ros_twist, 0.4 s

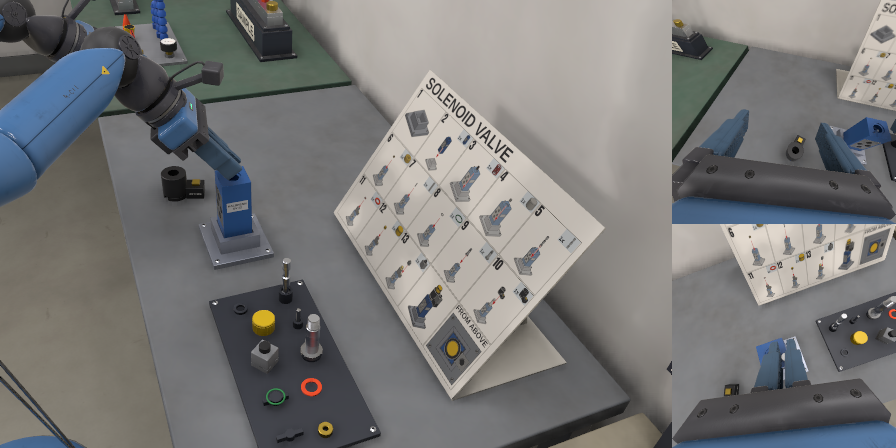R 520 84 172, 61 -16 -78, -24 -97 0, 10. L 456 311 218, 81 8 -58, 4 -100 -8, 94. Base. Camera 284 -674 709, 38 68 -63, 90 -44 7

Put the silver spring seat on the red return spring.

right_twist: {linear: {x: 0.029, y: 0.043, z: -0.039}, angular: {x: 0.00, y: 0.00, z: 0.00}}
right_gripper: {position: 0.000}
left_twist: {linear: {x: 0.000, y: 0.000, z: 0.000}, angular: {x: 0.00, y: 0.00, z: 0.00}}
left_gripper: {position: 0.094}
cmd_vel: {linear: {x: 0.000, y: 0.000}, angular: {z: 0.000}}
